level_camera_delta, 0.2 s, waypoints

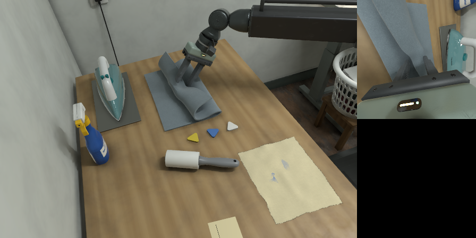R -41 648 805, -54 82 -17, -79 -57 -25, 44. Camera 709, -7 73 68, 100 10 0

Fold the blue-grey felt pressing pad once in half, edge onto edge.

R561464520492500523500
